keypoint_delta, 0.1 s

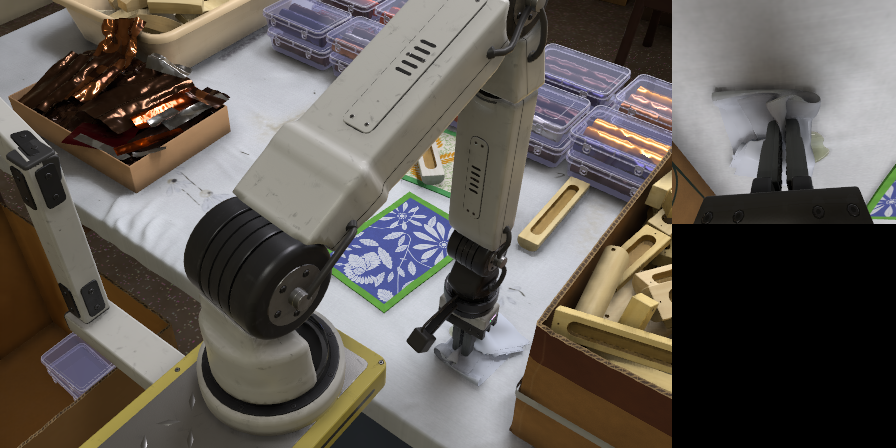R 157 814 633, 0 100 0, -78 0 63, 4. Camera 1580, -2 68 74, 100 2 0

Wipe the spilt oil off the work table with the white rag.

R501502514496500502503500496
